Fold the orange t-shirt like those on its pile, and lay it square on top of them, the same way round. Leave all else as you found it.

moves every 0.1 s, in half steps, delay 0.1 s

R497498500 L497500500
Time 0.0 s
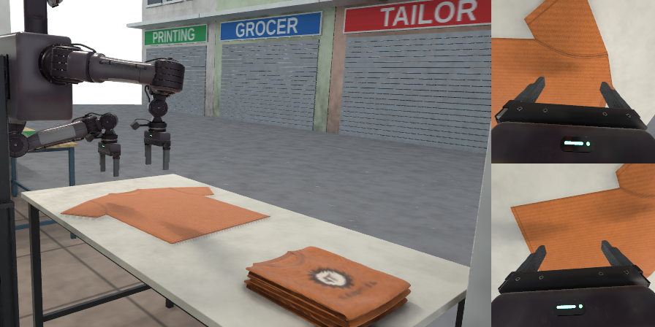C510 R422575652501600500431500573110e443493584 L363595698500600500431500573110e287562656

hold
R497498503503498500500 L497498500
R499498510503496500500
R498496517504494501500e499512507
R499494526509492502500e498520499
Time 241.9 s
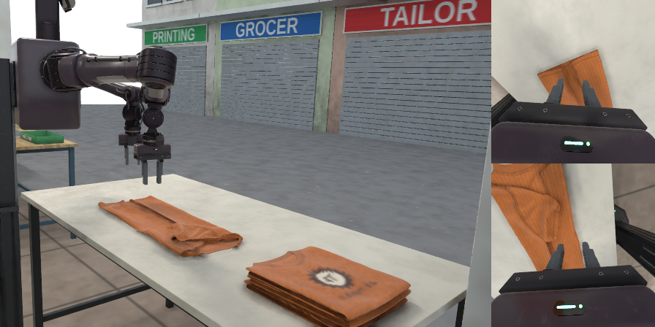C510 R425580606500600501414500448036e444489539 L383586712501600500598499520036e319495739

B470559440
B470559440
B470558441
B472555444
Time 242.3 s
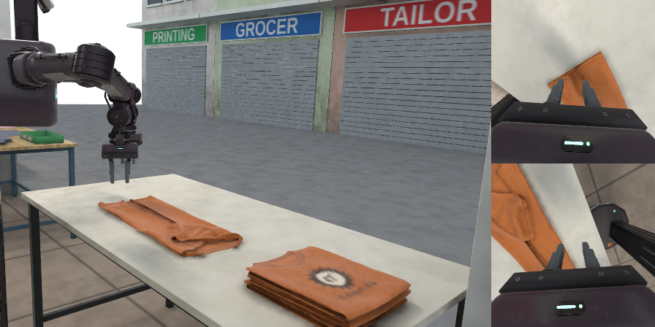C510 R401580605500600501407500463036e405489536 L378586716501600500600499503036e320495755

R498500499 B474551449
B476546454
B479539460
B483531468
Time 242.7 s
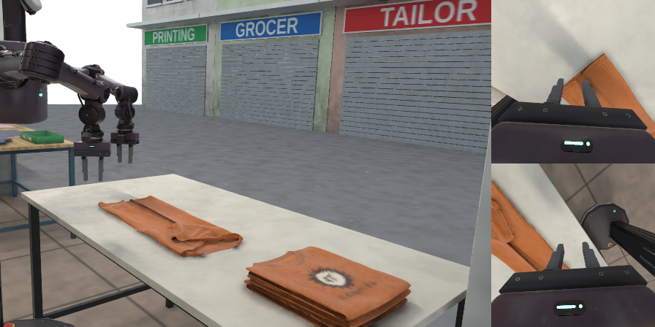C510 R376581608500600501402500480036e371489538 L372586722501600499599499486036e322495768

B487523477
B492515485
B497506493
hold
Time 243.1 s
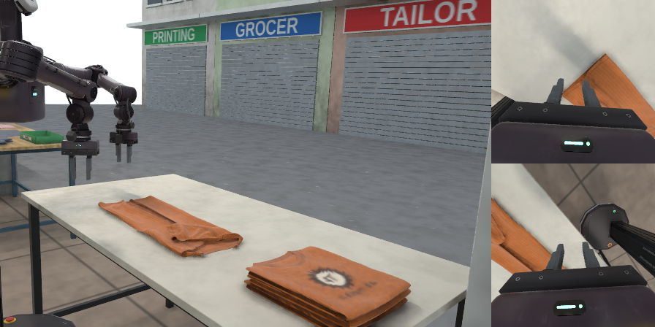C510 R368580610500600501401500486036e355489542 L371586724501600499598499480036e324495775

hold
hold
hold
hold
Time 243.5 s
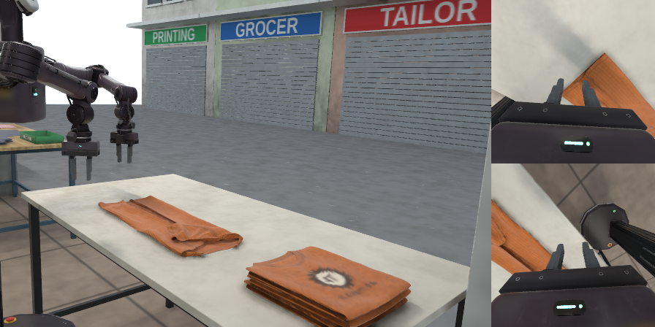C510 R368581609500600501401500486036e355489542 L372586723500600500598499479036e324495775

hold
hold
hold
hold
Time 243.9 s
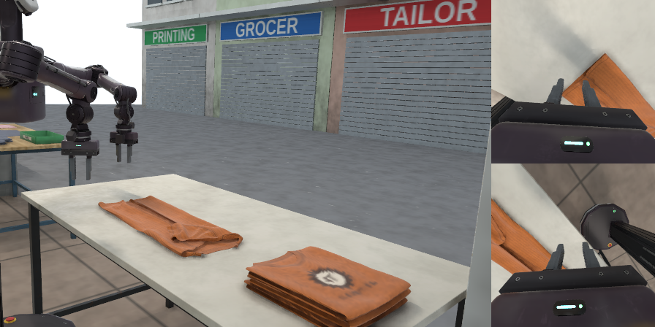C510 R368581610500600501401500486036e355489542 L371586724501600499598499479036e324495775

R495500512500504500500 L501498498500502500500
R495500524500510500500e524490524 L506500500500506500500
R495500533498512499500e534482537 L507502501498508499500
R497498537500512497504e532486539 L510506501500508497504
